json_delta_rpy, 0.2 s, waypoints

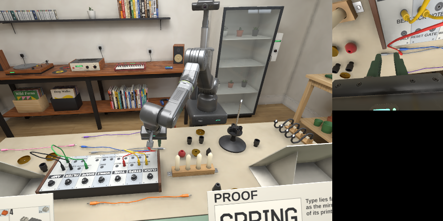R 533 -387 125, -32 2 -95, -7 -100 0, 26. Base. Camera 1175 -364 668, -87 4 -49, 6 100 -2

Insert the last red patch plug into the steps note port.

{"arm": {"position": {"x": -2.4, "y": 14.2, "z": -12.2}, "rotation": {"roll": 0.5, "pitch": 7.4, "yaw": -0.7}}, "base": {"forward": 0.4, "left": 0.3, "turn_left": 0.0}}
